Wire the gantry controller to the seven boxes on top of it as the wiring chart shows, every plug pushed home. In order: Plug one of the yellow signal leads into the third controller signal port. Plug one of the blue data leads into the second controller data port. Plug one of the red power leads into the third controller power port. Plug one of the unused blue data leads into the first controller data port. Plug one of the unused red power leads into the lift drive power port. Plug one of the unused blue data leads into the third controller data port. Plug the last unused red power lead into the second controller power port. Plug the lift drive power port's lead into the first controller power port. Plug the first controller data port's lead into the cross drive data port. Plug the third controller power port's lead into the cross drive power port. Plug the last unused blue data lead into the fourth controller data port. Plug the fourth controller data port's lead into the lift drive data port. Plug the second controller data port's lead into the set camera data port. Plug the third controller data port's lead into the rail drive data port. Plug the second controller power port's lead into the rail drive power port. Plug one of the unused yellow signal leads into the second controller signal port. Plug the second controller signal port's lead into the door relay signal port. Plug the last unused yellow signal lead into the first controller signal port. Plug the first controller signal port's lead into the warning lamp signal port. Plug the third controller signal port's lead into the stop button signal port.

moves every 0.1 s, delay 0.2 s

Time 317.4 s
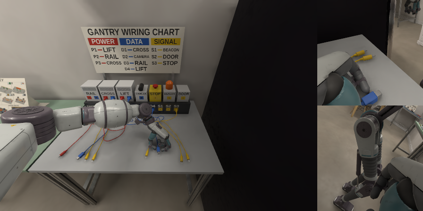C536 R619650194500600496400500501012t524536633i526581636m508554593e641500145 L500653340492588454402500518014t525467632i526419635m509446591e391573315 E500537

Li500505500
Lt499496500
Lt499496500i501505500
Li501505500
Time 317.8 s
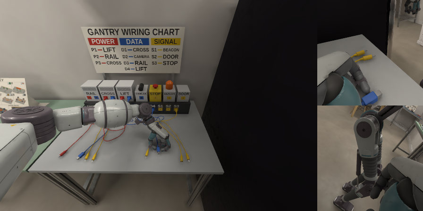C536 R619650194500600496400500501012t524536633i526581636m508554593e641500145 L500653340492588454402500518011t525465633i526422635m509445592e391573315 E500537

Li501505500
Lt499500500i500502499
L500501500t500493497i501507496m500500497
Lt501486494i503513492m500501496
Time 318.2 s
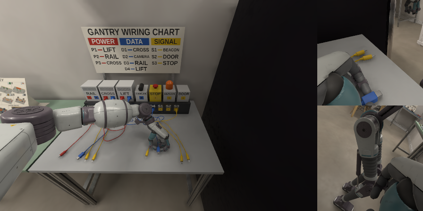C536 R619650194500600496400500501012t524536633i526581636m508554593e641500145 L500653340492588454402500518006t525462633i527426636m509445592e391573315 E500537

L500502500t501484493i503515492
Lt501486495i502513494m500500496
Lt501490497i500510496m500500496
Lt501489496i501512494m500500496
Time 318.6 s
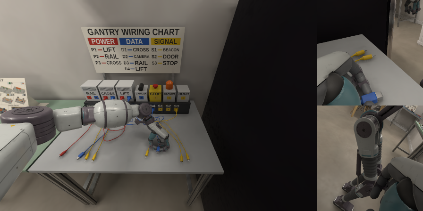C536 R619650193500600496400500501012t524536633i526581636m508554593e641499145 L500653340492588454402500518003t525460631i528428634m509446589e391573314 E500537

Lt502487495i503513493m500500496
Lt502485494i503515492m500500496
L500500500t502483493i503517491m500500496
L500497500m500500497
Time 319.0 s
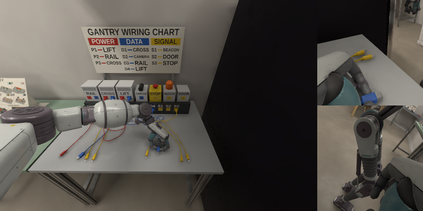C536 R619650194500600496400500501012t524536633i526581636m508554593e641500145 L500653340492588454402500518003t524460632i528428635m509446584e391573315 E500537

L500493500t503482493i502518490m500499497
L500488499t503486495i497514492
L500485499500499500500t504490497i497511494m500499498
L499484501500496500500t504492497i501509495m500499498
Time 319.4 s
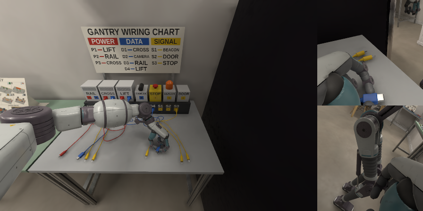C536 R619650193500600496400500501012t524536633i526581636m508554593e641499144 L500651340492588454402500518002t523459632i529428636m509445579e390572314 E500537

L497483504500491500500m500499499
L494478509500483500500e476484489
L492471512500476500500e469478485
L489471514500472500500m500500501e465477480
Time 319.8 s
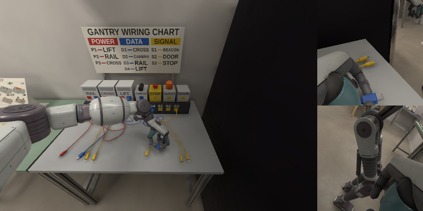C536 R619650193500600496400500501012t524536633i526581636m508554593e640499145 L499645340494588453401500512003t524460633i527428636m509444577e387569313 E500537

L487476513501471500500t503489495i502511493e464478477
L486482514502471500500t503487494i502513492e467479477
L485486515502471500500t504485493i503515491e470479477
L485487515502471500500t503483493i503516491e474475479
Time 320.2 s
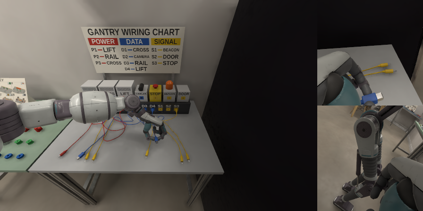C536 R619650194500600496400500501012t524536633i526581636m508554593e641500145 L496634346511589455403499475003t524460633i527428636m509444578e373560306 E500537

L485488515502472501500t504482492i504518489
L487490515502473501500
L488491515502474501500i504518489
L489493514502475501500e492481491
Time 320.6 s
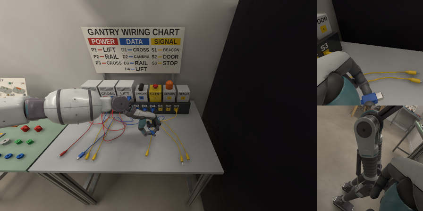C536 R619650194500600496400500501012t524536633i526581636m508554593e641500145 L490628354528590467425499434003t525460633i527428636m509444578e361547296 E500537

L489494513501477502500e493490492
L489495512501476502500
L488494514502474502500
L488494515502472502500
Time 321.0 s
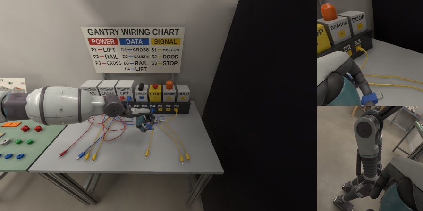C536 R619650194500600496400500501012t524536633i526581636m508554593e641500145 L486625359536591478449499414003t525460633i527428636m509444578e358542293 E500537

L487493516501471503500
L487494515501471503500e503510503
L488496515501471503500e507507508
L489497515501471503500e511506512
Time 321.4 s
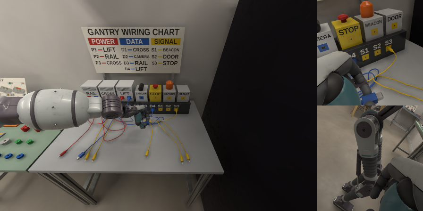C536 R619650194500600496400500501012t524536633i526581636m508554593e641500145 L481623366539592493486499401003t525460633i527428636m509444578e356546290 E500537

L489497515500471503500e517505517
L491496515500471503500e521504521
L491498515500471504500e523502524
L492496515500471504500e526500525
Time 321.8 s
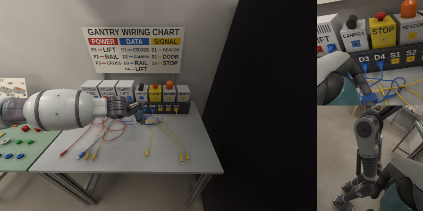C536 R619650194500600496400500501012t524536633i526581636m508554593e641500145 L476621373537593510527499404003t525460633i527428636m509444578e360548294 E500537

L492496515499471503500e528500525
L491495515498471503500e530500525
L491496514498471503500e531501525
L491494515498470503500e532501524
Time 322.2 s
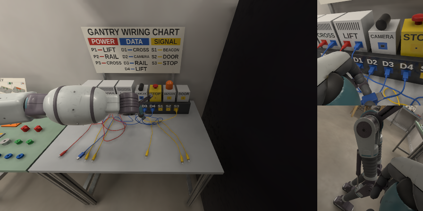C536 R619650194500600496400500501012t524536633i526581636m508554593e641500145 L471619380526594524568499426003t525460633i527428636m509444578e371549305 E500537

L491494517498470503500e533502523
L491495520498471503500e533503521
L492497522498471502500e535505521
L493499525498472502500e536506520
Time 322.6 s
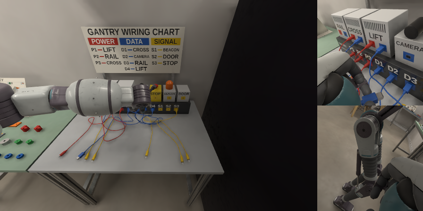C536 R619650194500600496400500501012t524536633i526581636m508554593e641499145 L466616387513595530592499461003t525460633i527428636m509444578e384550314 E500537

L496503529498477502500e536507519
L499505532499482502500e534506516
L500505530499488501500e529505513
L501503528500493501500e523502509
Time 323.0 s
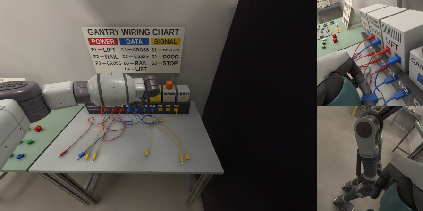C536 R619650193500600496400500501012t524536633i526581636m508554593e641499145 L463616399501595530600500496003t525460633i527428636m509444578e397553322 E500537

L501502523e518501507
L501501519501499500500e513500505
L500501513
L499500508
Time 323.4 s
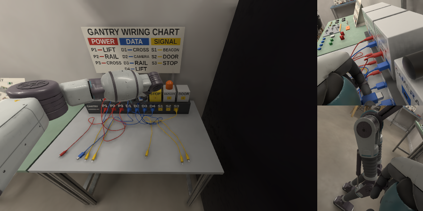C536 R619650194500600496400500501012t524536633i526581636m508554593e641500145 L463618410497596529600501506003t525460633i527428636m509444578e406553325 E500537

Lt503486494i503514492m500500499
Lt502490496i502510494
Lt502492497i502509495
hold
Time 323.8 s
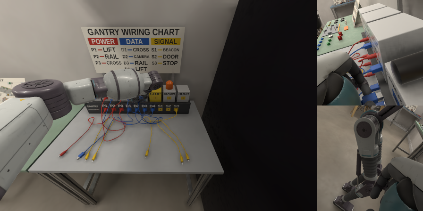C536 R619650194500600496400500501012t524536633i526581636m508554593e641500145 L463618413498595530600501506003t526460633i527428636m509444578e406553325 E500537

L500500500501500500500
L500500501503502499500
L499499502505504498500
L498499503505505497500
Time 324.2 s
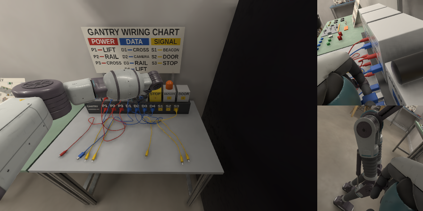C536 R619650194500600496400500501012t524536633i526581636m508554593e641500145 L463618413498595531600501506004t526460633i528428636m509444578e406553325 E500537

L499499502505504497500
L500500501
hold
hold
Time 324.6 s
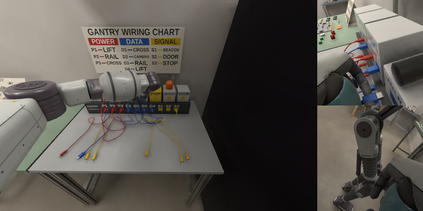C536 R619650194500600496400500501012t524536633i526581636m508554593e641500145 L463617414503593538600497500004t526460633i528428636m509444578e401554323 E500537

hold
L502500501
L503501502501501500500
L505501503
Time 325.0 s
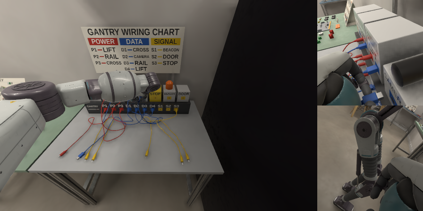C536 R619650194500600496400500501012t524536633i526581636m508554593e641500145 L463617414503593538600497499004t526460633i528428636m509444578e401554323 E500537

L505501503
L505501503500501501500
L504502503
L504501502501501500500
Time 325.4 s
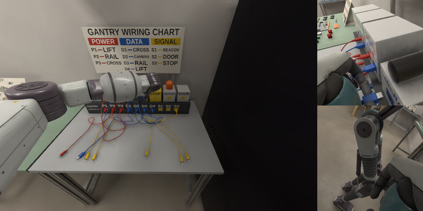C536 R619650194500600496400500501012t524536633i526581636m508554593e641500145 L465617415504592539600497498004t526460633i528428636m509444578e403554324 E500537

L504501502
L502500503
L501500506
L500500507e504496502
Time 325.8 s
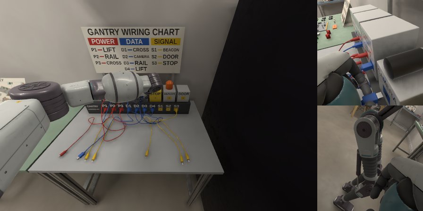C536 R619650194500600496400500501012t524536633i526581636m508554593e641500145 L466618416504592539600497497004t526460633i528428636m509444578e404555324 E500537

L500501506
hold
Lt502491497i501510495m500500501
Lt502489496i501511493
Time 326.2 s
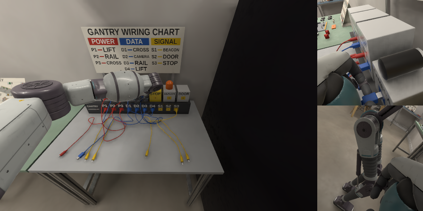C536 R619650193500600496400500501012t524536633i526581636m508554593e641500145 L466618419504592539600497497004t526460633i528428636m509444578e406554325 E500537

Lt502487495i502513492
L500501502t500484492i503515491
L500501504t501482492i504517490
L501501505t502482491i504518489
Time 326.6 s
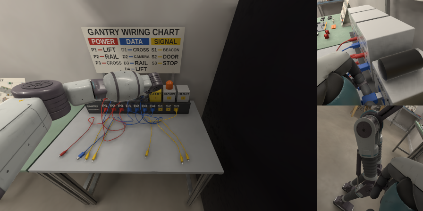C536 R619650194500600496400500501012t524536633i526581636m508554593e641500145 L466618419504592539600497497004t525460633i527428636m509444578e406554325 E500537

L502500507
L502501508
L502501509
L502501510
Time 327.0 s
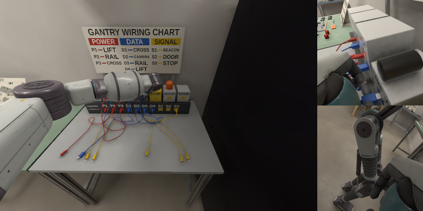C536 R619650194500600496400500501012t524536633i526581636m508554593e641500145 L466618420504592539600497497003t524460633i527428636m509444578e407554326 E500537

L502501510
L502501511
L501501512
L501501511
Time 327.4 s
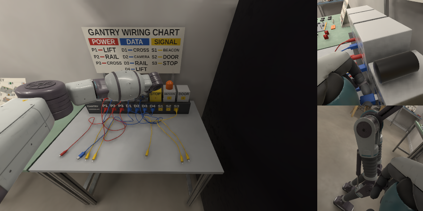C536 R619650194500600496400500501012t524536633i526581636m508554593e641500145 L466618422503592540600498497003t521459632i527427636m509444578e408554326 E500537

L501501509
L501501508
hold
hold
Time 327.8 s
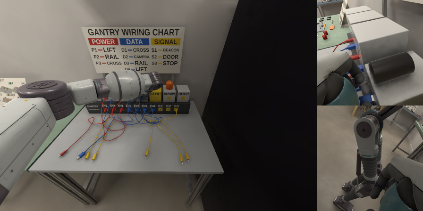C536 R619650194500600496400500501012t524536633i526581636m508554593e641500145 L466618424503592540600498497003t520459632i527427636m509444578e409554327 E500537

L501501504t503491496i502510495
L502501501t500501500i500501500
Li500499500
L501501501t500501500
Lt500501500i500499500
L501501499t500501500i500499500
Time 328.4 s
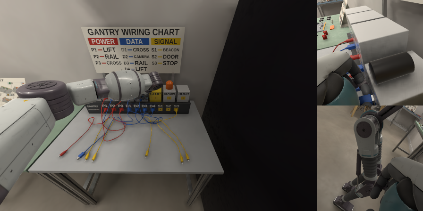C536 R619650194500600496400500501012t524536633i526581636m508554593e641500145 L466618423503592540600497497005t520460632i527426636m509444578e408554326 E500537

L500502494500500502500t500505501i499496500
L499503488500500503500t500504500
L499503483t501502500m500500501
L500502482t502499500i500498499m500501506e491499497
